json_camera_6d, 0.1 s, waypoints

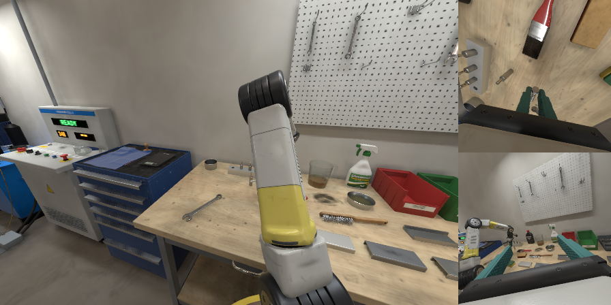R 649 117 -24, -12 -30 94, 99 -3 12, 110. L 157 134 784, -35 79 50, -11 50 -86, 18. Camera 540, 0 -93 -37
{"right": {"position": [0.649, 0.117, -0.024], "rotation": [0.012, -0.952, -0.305, 0.993, -0.025, 0.119], "gripper": 0.110}, "left": {"position": [0.157, 0.134, 0.784], "rotation": [0.931, 0.354, 0.086, -0.110, 0.499, -0.860], "gripper": 0.018}}

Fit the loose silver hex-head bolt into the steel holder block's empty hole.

{"right": {"position": [0.649, 0.117, -0.023], "rotation": [0.011, -0.952, -0.305, 0.993, -0.026, 0.118], "gripper": 0.110}, "left": {"position": [0.144, 0.083, 0.795], "rotation": [0.978, 0.088, 0.188, 0.102, 0.589, -0.802], "gripper": 0.001}}
